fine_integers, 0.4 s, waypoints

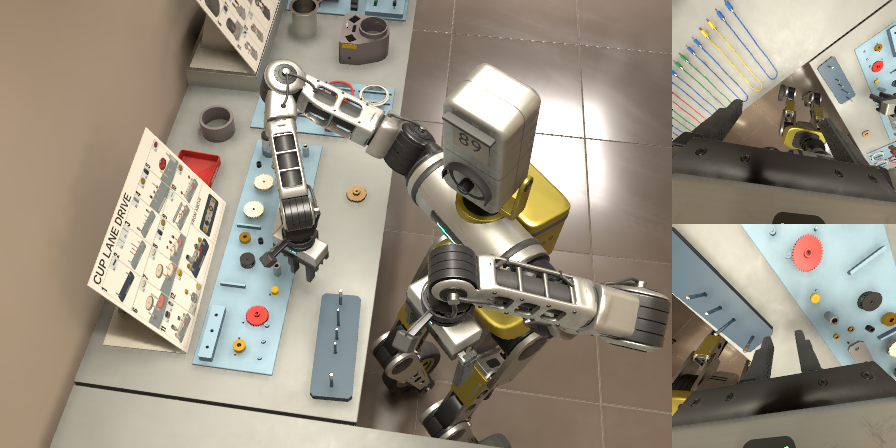R 338 -190 125, 0 1 -100, 42 -91 -1, 31. L 331 231 474, 0 0 -100, 0 -100 0, 110. Base. Camera 714 584 1482, -30 -50 -81, -85 52 -1
33791,-18988,12468,-30604,-6692,-16,3077,33116,23147,47407,31409,4,1,11000,0,0,0

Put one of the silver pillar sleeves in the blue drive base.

35761,-27242,10468,-31307,-2113,49,3077,33135,23086,47363,31419,6,5,11000,-52,-5,4
